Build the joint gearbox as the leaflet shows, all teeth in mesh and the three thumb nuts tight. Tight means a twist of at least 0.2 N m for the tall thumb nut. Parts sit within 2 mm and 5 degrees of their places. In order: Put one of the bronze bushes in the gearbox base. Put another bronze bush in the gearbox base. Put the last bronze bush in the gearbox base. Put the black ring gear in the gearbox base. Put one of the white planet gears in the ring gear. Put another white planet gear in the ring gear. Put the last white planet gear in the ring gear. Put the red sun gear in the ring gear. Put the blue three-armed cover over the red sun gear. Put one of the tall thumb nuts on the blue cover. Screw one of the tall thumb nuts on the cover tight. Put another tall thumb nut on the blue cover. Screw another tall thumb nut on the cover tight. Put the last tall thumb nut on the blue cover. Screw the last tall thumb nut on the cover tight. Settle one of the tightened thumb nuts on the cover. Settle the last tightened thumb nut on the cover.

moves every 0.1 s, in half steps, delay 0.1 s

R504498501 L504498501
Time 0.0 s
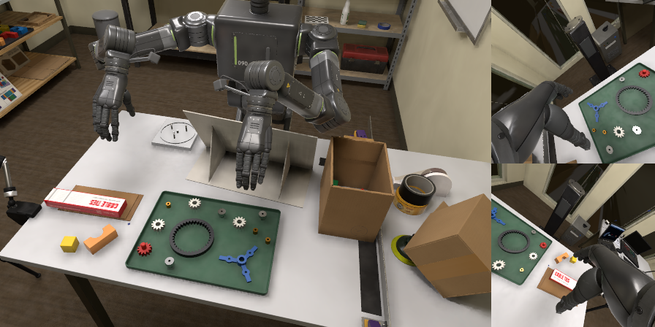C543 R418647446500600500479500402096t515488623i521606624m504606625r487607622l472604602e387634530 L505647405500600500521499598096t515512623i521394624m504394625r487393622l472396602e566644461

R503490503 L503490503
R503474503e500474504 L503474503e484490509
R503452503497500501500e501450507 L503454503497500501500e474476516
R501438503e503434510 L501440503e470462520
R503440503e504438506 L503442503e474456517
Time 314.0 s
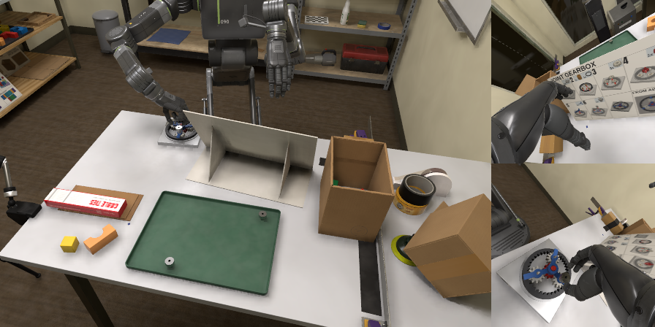C543 R441698521501600499598499521030t515524625i524569625m506569625r490541566l479539560e385646581 L526644500500600501491499600096t515512623i521394624m504394625r487393622l472396602e551650574

R503498503
hold
hold
hold
Rt500499500i500502501m500501500
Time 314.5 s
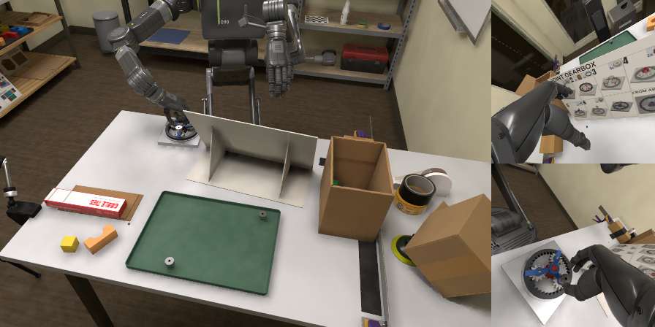C543 R441698522501600500596499528030t515524625i524569625m506569625r490541566l479539560e386645580 L526643500500600501491499600096t515512623i521394624m504394625r487393622l472396602e551650574

Rt500490502i500512503m500507502r500498507l500499501
Rt500477501i499525501m500519502r499502529l501497516
Rt500470499i497527499m499529501r498531551l498513540
Rt500474497i497522497m498523500r498560546l494548544
Ri498512497m498518498r499556523l492561524
Rm499509498r499535502l494546502
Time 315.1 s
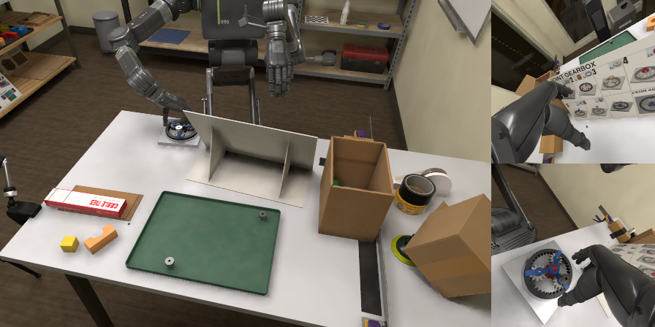C543 R441698522500600500596499528095t515491624i521603625m505600627r488583623l475569608e386645580 L526644500500600501491499600096t515512623i521394624m504394625r487393622l472396602e551650574

Rr500515498l499523493
Rt500502500i500499500m500501499r500504499l501502499
Rt500511501i500493501m500494500r500494499l501491504
R501496503497500501500t500516501i500489501m500488500r500489500l500489505
R501498503t500515500i500486500m500487500r500489500l500489502
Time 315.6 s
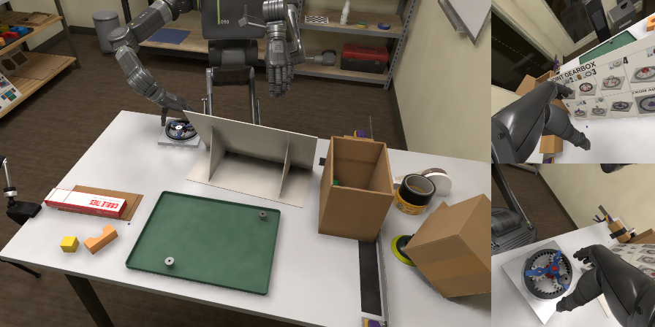C543 R441698522500600500596499528091t515495624i521600625m504602625r488600622l473593608e386645580 L526644500500600501491499600096t515512623i521394624m504394625r487393622l472396602e551650574

R500498504t500513500i500488500m500488500r500488500l500488501
R501500503t500514500i500488500m500488500r500489500l500489500
R501502503t500515500i500487500m500488500r500489500l500490500
R501506503t500512500i500488500m500488500r500488500l500496500
R501512503i500489500m500488500r500488500l500496500
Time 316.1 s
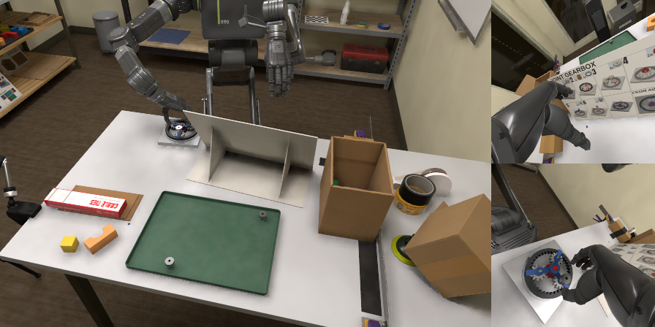C543 R441698522500600499596500528046t515519624i521578625m504582625r488582622l473575610e385645581 L526644500500600501491499600096t515512623i521394624m504394625r487393622l472396602e551650574

R501518503t500501500i500495500m500493500r500495500
R502524501t500501500i500497500m500495500r500495500
R502524501t500502500i500498500m500499500
R503522503t501511498i500493499m500498499
R503514503t500501500i500499500m500499500
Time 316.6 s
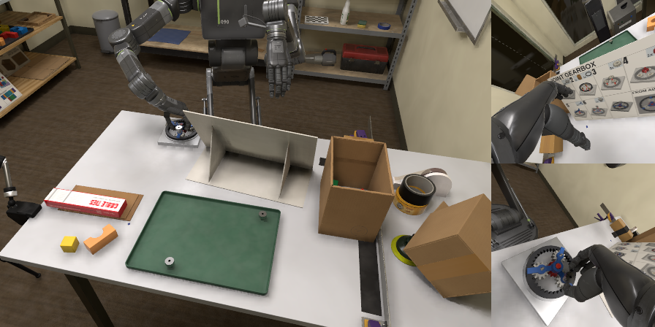C543 R441704522500600500596500528031t515524624i521570625m504571625r488571622l472573610e386648581 L526644500500600501491499600096t515512623i521394624m504394625r487393622l472396602e551650574

Rt500507498i500496499m500496499
Rt499495501i500503500m500499500
hold
Rm500501501
Rt500502501i500498501m500498501r500496500l500497500
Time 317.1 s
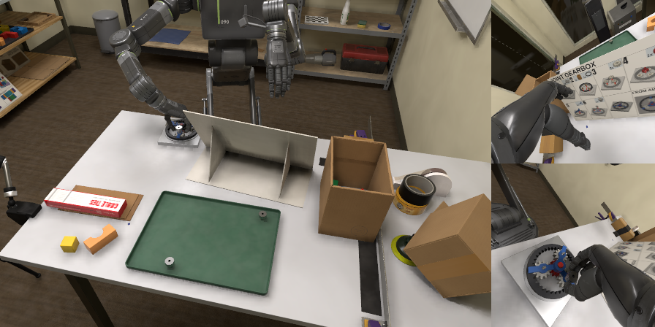C543 R441705522500600500596500528030t515524624i521569625m504569625r488570622l472573610e387648581 L526644500500600501491499600096t515512623i521394624m504394625r487393622l472396602e551650574

R500496500t500509500i500492500m500492500r500495500l500492500
R498496499t501506499i500498500m500499500r500495500l500494500
Rt502518495i500492498m500495499r500494500l500494500
Rt503528489i500487495m500493497
Rt503530488i500484495m500491497
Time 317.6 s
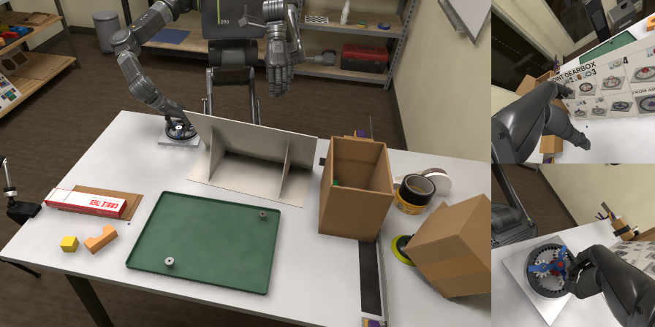C543 R441705521500600499596500528017t516532624i521564625m504564625r488563622l472564610e387648581 L525644500500600501491499600096t515512623i521394624m504394625r487393622l472396602e551650574

Rt503531486i499483494
Rt503532485m501491496
Rt503533484i498481493m501489496r500498500l500498500
Rt503532485i499482493
Rt503530486i499482494
Rt501528487i500484494m500490496
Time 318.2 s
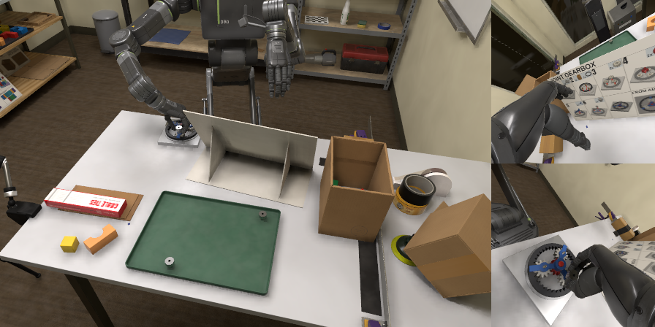C543 R441705522500600500596500528014t518534623i521563625m504564625r488559622l472561610e387648581 L525644500500600501491499600096t515512623i521394624m504394625r487393622l472396602e551650574

R506496502500508500500t500526489i499485495
R506496502498520499500t499525490
R506496502498532499500t499524490i499486495m501491497
R504496501498540499500i499488496
R504496500500544500500t499523491
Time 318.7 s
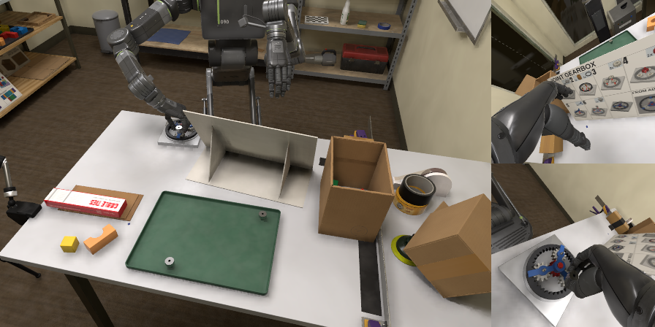C543 R441705522500600499599500511014t516534624i521562625m504564625r488559622l472561610e383648585 L526644500500600501491499600096t515512623i521394624m504394625r487393622l472396602e551650574

R504496500500544500500t500522491i499490496
R505496498498540499500t502522492i500490497e476490523
R505496498498534499500t503521492i500492497
R505496498498524499500i499493498
hold
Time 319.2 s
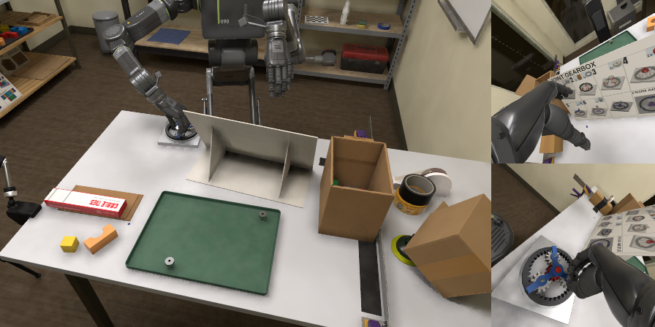C543 R441705522500600500598500482015t512533624i522560624m504565626r488559622l472561610e378647589 L525644500500600501491499600096t515512623i521394624m504394625r487393622l472396602e551649574

R503496497498506499500t506521492
Rt507522492
hold
R503496497500504500500t508527489i499490496m501489495
R503496499500512500500t509532486i498487495m501487495
R504496500498522499500t509533485
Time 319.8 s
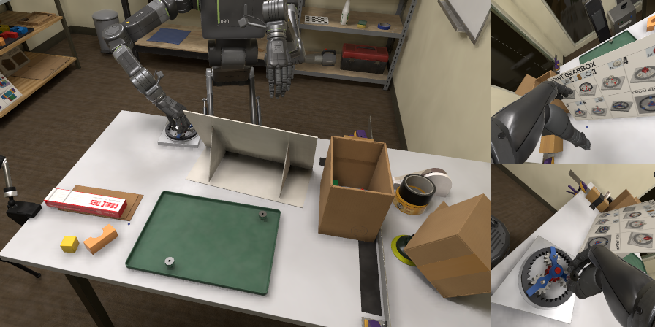C543 R441705522500600500598500479015t512533624i522560624m504565625r488559622l472561610e377647590 L526644500500600501491499600096t515512623i521394624m504394625r487393622l472396602e551649574

R504496501498530499500t509534484i498487495m500487494
R503496499497536501500t504531485m500486494
R497496497499542502500t497515492i500490496m500489496r500497500l500498500
R496496499497542501500t496512494
R496496499498540499500t496512494l500497500
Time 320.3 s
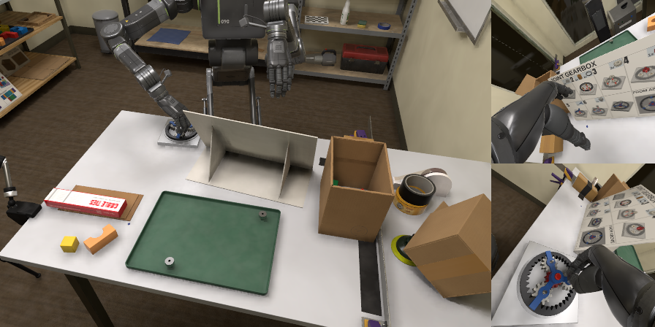C543 R442705523500600500589500455000t523551618i520556623m504562625r488558622l472560610e374646594 L526644500500600501491499600096t515512623i521394624m504394625r487393622l472396602e551649574

R496496499498534499500t496510496i500490497m501490497r500498500
R496496500500522500500t496507497i500491497
Rt496505498i499492498r500498500l501498500
Rt495503499i499493498m500492497
Rt495500501i500495499m500493498
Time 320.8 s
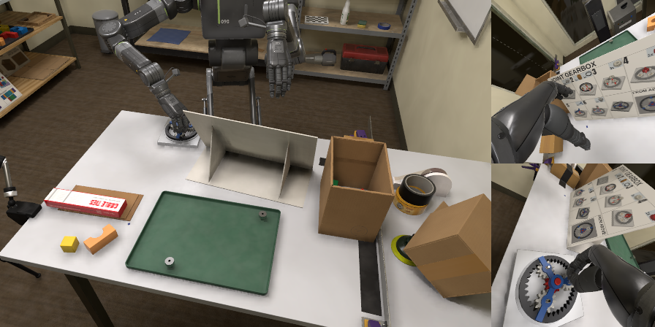C543 R443705523500600499580499439000t522551619i521556624m505561626r488555622l472557610e373645595 L526644500500600501491499600096t515512623i521394624m504394625r487393622l472396602e551649574

R501498503500500500500t495497502i500497499r500499500
Ri500496499l500499500
R499498502r500498500
Rl500499500
hold
R501498503500500500500
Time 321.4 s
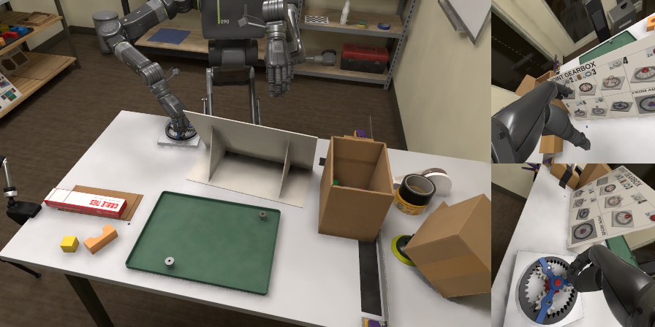C543 R444705523501600499580499440000t520548621i521556625m505560626r488553622l473555610e373646595 L526644500500600501491499600096t515512623i521394624m504394625r487393622l472396602e551649574

hold
Rt496500500
Rl500499500
R501498503
hold
Ri500496499
hold
Rm500495498
Rt496499500i500498498m500496498r500501500l500501500
Rt496491502i500504500m499502499r500504500l500506500
Rt495480503i500512500m500509499r499514500l498514500
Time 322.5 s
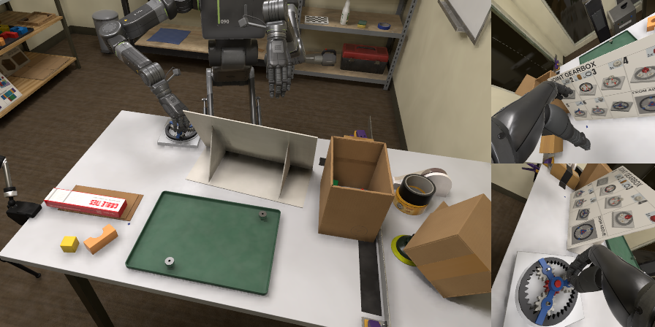C543 R444705523501600500580499440000t519547621i521557624m504559625r488554622l473556610e373646594 L526644500500600501491499600096t515512623i521394624m504394625r487393622l472396602e551649574

Rt496476503i500514501m500512500r500517500l500517500
R497498501t496475504r500512500
Rt496482501r500506500l501506499
Rt499495500
Rt500502500l500501500
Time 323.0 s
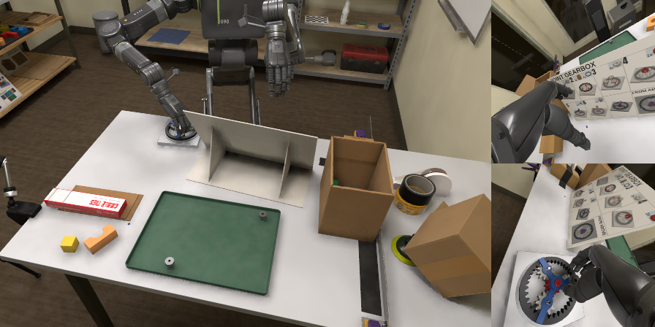C543 R443705523501600500580499440037t515519624i521570625m504571625r487571622l472573609e373646594 L525644500500600501491499600096t515512623i521394624m504394625r487393622l472396602e551649574

R499496502
R493498501499502502500
R487496501499502504500
R491492501
R497484501
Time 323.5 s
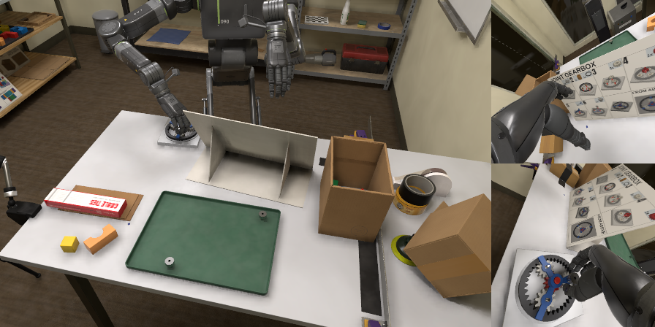C543 R442704522499600499579500439033t515522625i521570625m504571625r487571622l472573609e372645595 L526644500500600501491499600096t515512623i521394624m504394625r487393622l472396602e551649574

R502478501
R503474503
R503476503
R503482503
hold
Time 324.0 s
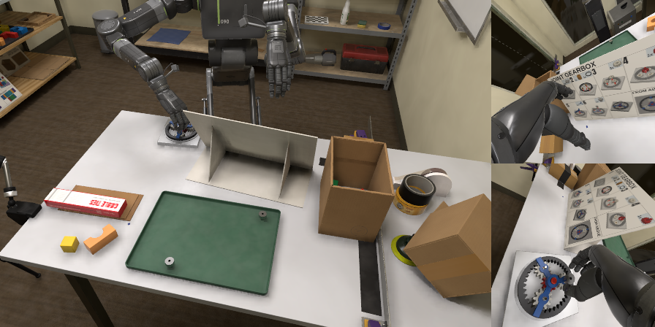C543 R442700522499600499579500439033t515522625i521571625m504571625r487571622l472573609e372644595 L526644500500600501491499600096t515512623i521394624m504394625r487393622l472396602e551649574

hold
hold
R500498500500484500500t500501500i500499500m500499500r500499500l500499500
R498500499500468500500
R498500499500456500500
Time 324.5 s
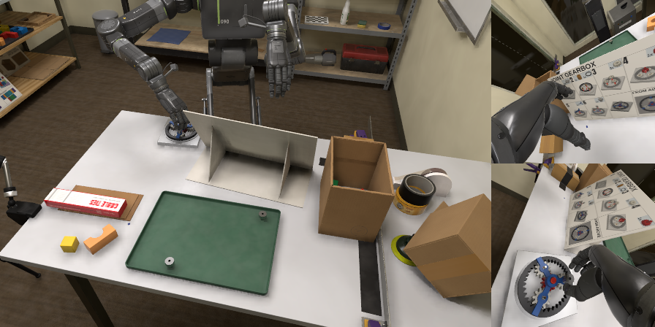C543 R442700522499600499584500446032t515523625i521570625m504570625r487570622l472573609e372644594 L526644500500600501491499600096t515512623i521394624m504394625r487393622l472396602e551649574

R498500499500454500500
R498498499500452500500
R500500500501450498500
R500500500500450500500
R500500500500450500500
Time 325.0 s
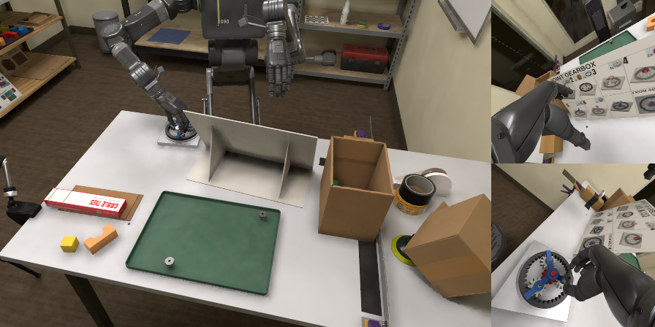C543 R441701522501600499599499483031t515523625i521570625m504570625r487570622l472572609e377646589 L526644500500600501491499600096t515512623i521394624m504394625r487393622l472396602e551649574

R498500499500450500500
R498500499500452500500
R498500499500454500500
R500498500500458500500e532494468
R500498500502472501500
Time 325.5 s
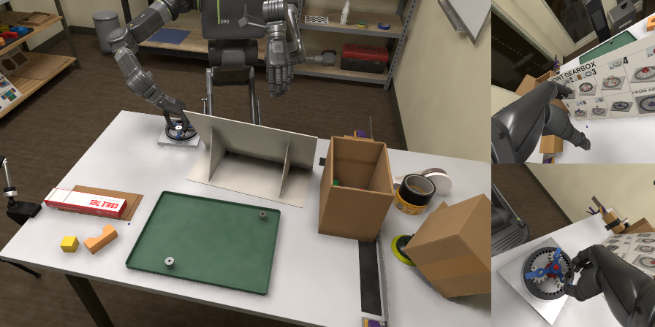C543 R441701521501600500598499522031t515523625i521570625m504570625r487570622l472572609e385647582 L526644500500600501491499600096t515512623i521394624m504394625r487393622l472396602e551650574

hold
R501498503499498502500
hold
hold
hold
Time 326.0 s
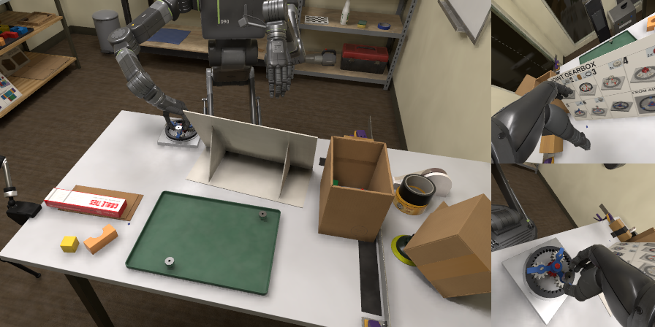C543 R441701521501600500596500527031t515523625i521570625m504570625r487570622l472572609e386646581 L526644500500600501491499600096t515512623i521394624m504394625r487393622l472396602e551649574

hold
R501504503
R500512504
R500516504
R500516504
R501510503
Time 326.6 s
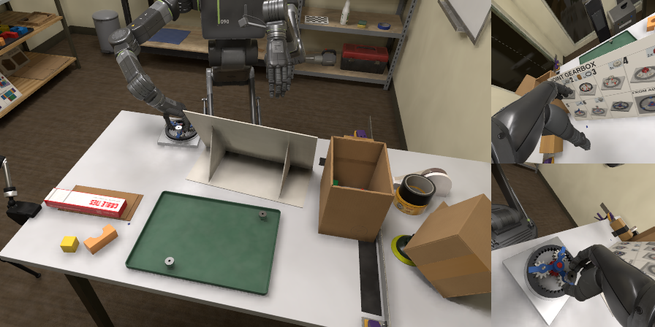C543 R440704522501600500596500527031t515523625i521570625m504570625r487570622l472572609e386648581 L526644500500600501491499600096t515512623i521394624m504394625r487393622l472396602e551649574

R501506503
hold
hold
hold
R504498500t500504500i500497500m500497500r500496500l500497500
Rt500509500i500492500m500492500r500494500l500492500
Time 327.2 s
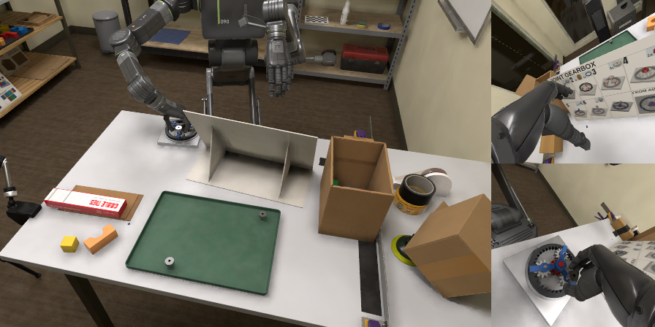C543 R440705522501600500596500527030t515524625i521569625m504569625r487569622l472572609e387648581 L526644500500600501491499600096t515512623i521394624m504394625r487393622l472396602e551649574

Rt500504499i500498500m500499500l500494500
Rt501515496i500492498m500496499r500494500l500494500
Rt499500500i500495500m500496500r500495500
R502496501t500497500i500501500l500497500
R502496501t501508498i500496499m500499499
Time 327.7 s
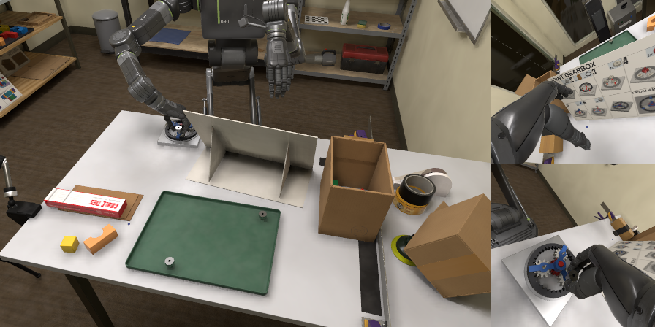C543 R441705521501600500596499527020t515529624i521563626m504564626r487560622l472563609e387648581 L526644500500600501491499600096t515512623i521394624m504394625r487393622l472396602e551649574

Rt503524492i499490496m500497498
Rt502526491i499487496m500495497
Rt502523491i499487495m500493497
Rt502525490i499484495m500492497
R504496501500502500500t503529487i499482493m501490496
R504496501500508500500t503531486i499481493
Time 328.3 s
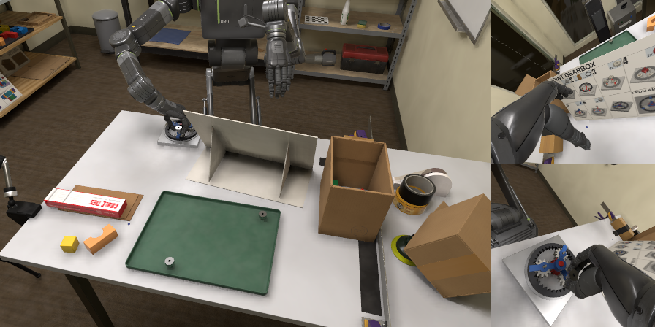C543 R440705521500600500596500527015t516533624i521563625m504564625r487560622l472562609e387648581 L525644500500600501491499600096t515512623i521394624m504394625r487393622l472396602e551649574

R504496501500518500500t502532485i499480492m501488495r500498500l501498500
R504496501500528500500t500530487
R504496501500534500500t500529487i499481493m500488496
R504496500500540500500t500528488i499483494l500499500
R504496500498542499500t501526489i499485495m501489496
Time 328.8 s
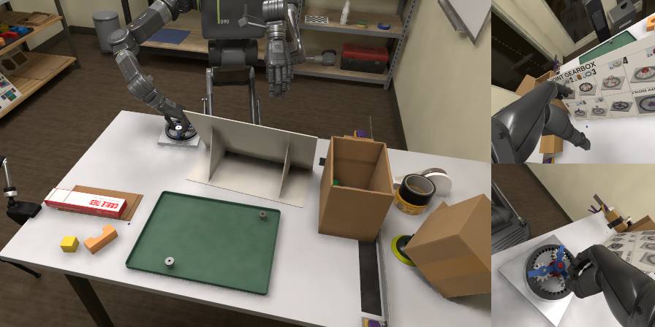C543 R440705522500600501600500509014t516534623i522561625m504564625r487558622l473560609e382648585 L526644500500600501491499600096t515512623i521394624m504394625r487393622l472396602e551649574

R505496498497544501500t502525490i498487495
R505496498497542501500t503523491i498489496
R503496497500540500500t504522492m500489496
R503496497498530499500t505522492i499491497
Rt507521492i499492497
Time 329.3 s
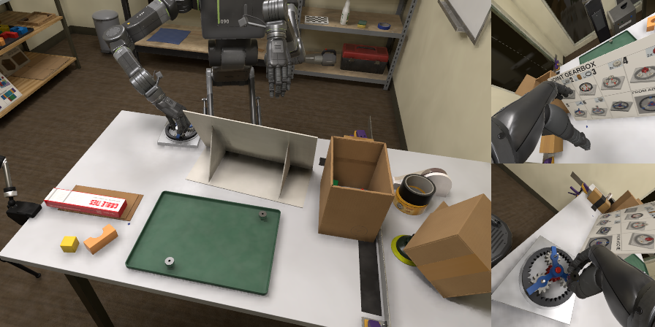C543 R441705522500600501597500477015t511532624i521559625m504565626r487558622l473560609e377648590 L526643500500600501491499600096t515512623i521394624m504394625r487393622l472396602e551649574

Ri499493497m500490496
Rt508520493
Rt509521492
R502496494500504500500t509523491i498492497m501490496
R502496494500516500500t503523491i498491497m501488496r500499500l500499500e492490503
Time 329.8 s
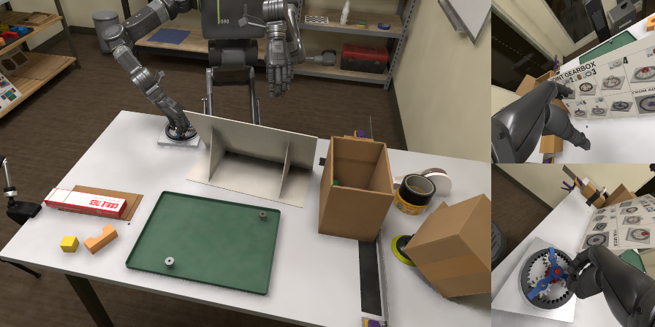C543 R441706522500600500596500474012t518534623i522558624m503565625r487558622l473560609e377648591 L526644500500600501491499600096t515512623i521394624m504394625r487393622l472396602e551649574

R502494494498530499500t500524490i499489496m501487495
R500494494497542501500t498523491m501487495
R495494496497544501500i500492497m500492497r500499500l500499500
R496496499497530501500t495509497i499493498m500494498r500498500
Rt495506497i499494498l500498500
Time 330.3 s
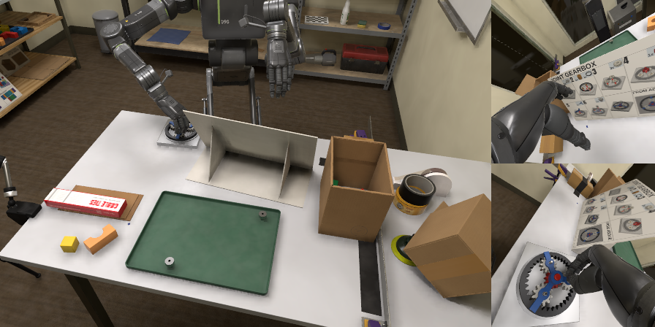C543 R442705522500600500587500450000t523549619i521555623m504561625r487557622l472558609e374646593 L526644500500600501491499600096t515512623i521394624m504394625r487393622l472396602e551649574

R494496498500506500500t494503499i500495498m500494498r500498500
Rt494500500i500496499l500498500
Rt494497502i500498500m500495499
Rt493496502i500499500m501496499
R501498503500500500500t493495502r500499500
Rt493496502
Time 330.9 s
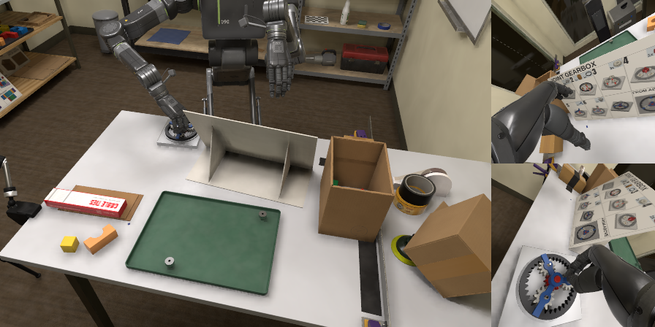C543 R442705522501600500585499447000t522548620i521555624m504561625r487554622l472556609e374646594 L526644500500600501491499600096t515512623i521394624m504394625r487393622l472396602e551650574

hold
Rm500496499
R501498503500500500500
Ri500498500l500499500
Rr500499500
Rt496499500m500496499
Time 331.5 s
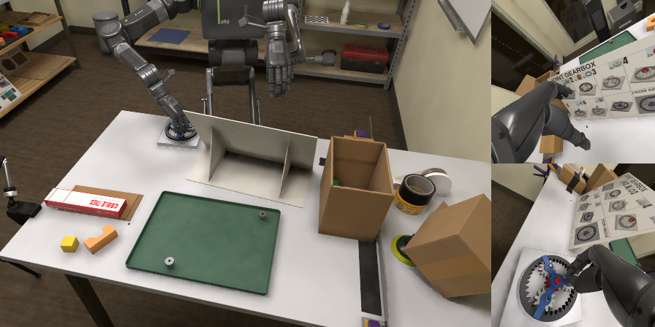C543 R443705522502600501585499447000t520545621i521554625m504559626r487553622l472555609e374646594 L526644500500600501491499600096t515512623i521394624m504394625r487393622l472396602e551650574

Ri500497499l500499500
Rt496498501i500499500m500497499r500501500l500501500
R497498501t496490502i500506500m500503499r500504500l499507500
Rt495481503i500513501m500509500r499514500l500514500
Rt496480503i500515501m500509500r500517500l500515500
Rt496482501m500508500r501511499
Rr501506499l501506500
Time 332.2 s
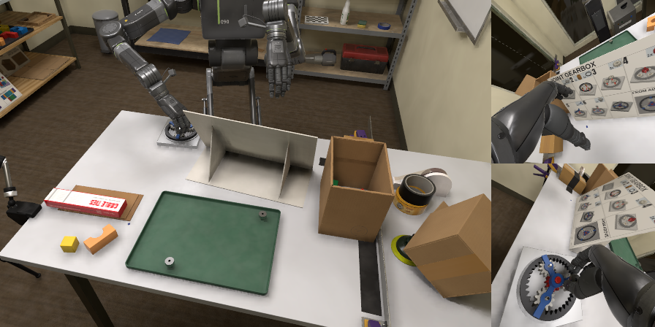C543 R442705522501600501585499447030t516524625i521569626m504569625r487569622l472570609e374646594 L525644500500600501491499600096t515512623i521394624m504394625r487393622l472396602e551650574

Rt499497500
Rt500501500
R499498502499500502500
R493498497
R491494496499500504500
